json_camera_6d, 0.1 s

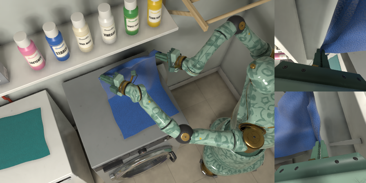R 108 -186 1371, -79 -32 52, -17 -70 -69, 4. L -169 -68 1303, -83 -36 43, 11 64 76, 3. Camera 2305, -2 -45 -90
{"right": {"position": [0.108, -0.186, 1.371], "rotation": [-0.590, 0.638, -0.495, -0.174, -0.699, -0.693], "gripper": 0.004}, "left": {"position": [-0.169, -0.068, 1.303], "rotation": [0.551, -0.676, 0.489, 0.111, 0.640, 0.760], "gripper": 0.003}}

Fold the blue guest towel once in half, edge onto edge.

{"right": {"position": [0.105, -0.181, 1.408], "rotation": [-0.615, 0.617, -0.491, -0.222, -0.733, -0.643], "gripper": 0.000}, "left": {"position": [-0.176, -0.058, 1.344], "rotation": [0.517, -0.698, 0.494, 0.138, 0.638, 0.757], "gripper": 0.000}}
